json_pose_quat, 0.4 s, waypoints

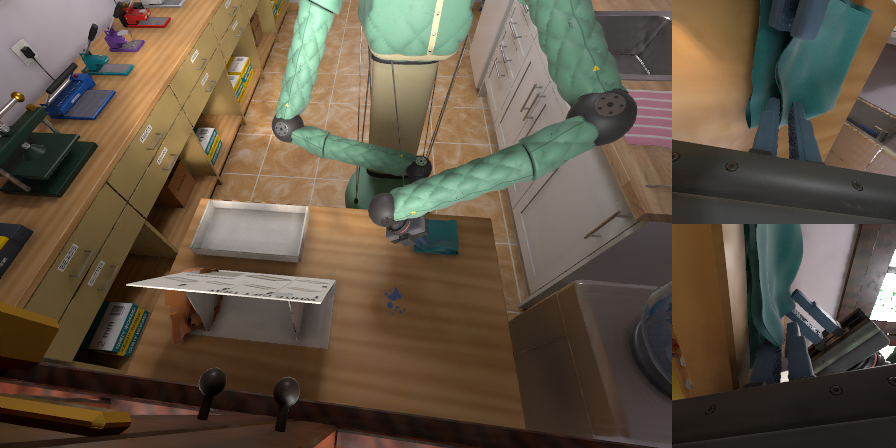R 644 51 25, 99 0 -11, 10 29 95, 8. L 723 59 30, 0 61 -79, 0 79 61, 11. Base. Camera 1187 -110 868, -52 -10 -85, -11 99 -5
{"right": {"position": [0.644, 0.051, 0.025], "rotation": [0.537, 0.441, 0.598, 0.398], "gripper": 0.008}, "left": {"position": [0.723, 0.059, 0.030], "rotation": [0.001, 0.000, 0.946, 0.325], "gripper": 0.011}, "base": [0.000, 0.000, 0.000]}

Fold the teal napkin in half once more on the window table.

{"right": {"position": [0.644, 0.048, 0.025], "gripper": 0.009}, "left": {"position": [0.724, 0.055, 0.031]}}
